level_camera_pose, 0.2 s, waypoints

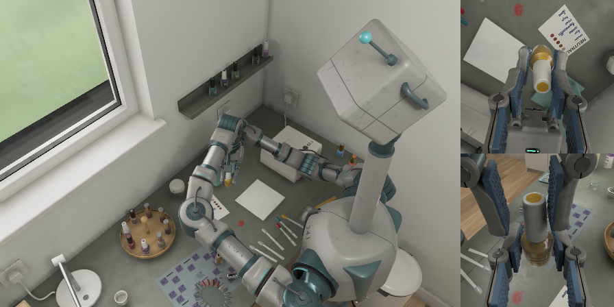R -11 1162 907, -18 25 -95, -98 0 19, 29. L -5 1117 912, 0 100 -1, -99 0 11, 30. Base. Camera 1402, 0 75 66, 100 0 0
R497790477482525405402500519029 L499779478500600499401500511030 B500500500

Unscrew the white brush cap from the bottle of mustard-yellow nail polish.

R497790477482525405402500519000 L499779478500600499401500511000
